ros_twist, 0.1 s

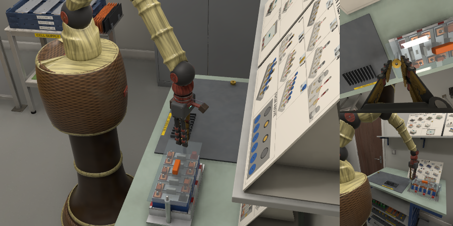R 525 -377 145, 0 1 -100, -35 -94 0, 26. Base. Camera 706 -1544 1136, -16 79 -59, 99 16 -4

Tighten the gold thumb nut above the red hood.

twist: {linear: {x: 0.004, y: -0.002, z: -0.002}, angular: {x: 0.00, y: 0.00, z: 0.00}}
gripper: {position: 0.040}
cmd_vel: {linear: {x: 0.000, y: 0.000}, angular: {z: 0.00}}
